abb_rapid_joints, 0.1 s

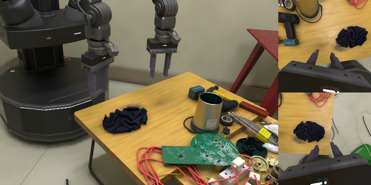R joints -20 53 -10 84 -15 50 6, 573 -76 467, 0 0 -100, 29 -96 0, 47. L joints -4 47 -7 85 -20 50 -11, 584 204 463, -1 0 -100, -39 -92 0, 47. Torso joints 195. Camera 1266 -503 937, -65 57 -50, 64 77 6
T_ROB_R: MoveAbsJ [-19.5,52.5,-10.5,83.9,-14.9,49.7,6.3], vmax, fine, tool0;
T_ROB_R: g_MoveTo 47.1;
T_ROB_L: MoveAbsJ [-3.9,47.5,-7.1,84.6,-19.8,49.9,-11.0], vmax, fine, tool0;
T_ROB_L: g_MoveTo 46.7;
Set_torso [195.4];

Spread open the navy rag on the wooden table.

T_ROB_R: MoveAbsJ [-15.7,58.2,-9.1,76.2,-15.5,50.5,0.2], vmax, fine, tool0;
T_ROB_R: g_MoveTo 34.1;
T_ROB_L: MoveAbsJ [-5.7,54.6,-5.4,77.7,-20.6,50.3,-12.6], vmax, fine, tool0;
T_ROB_L: g_MoveTo 33.7;
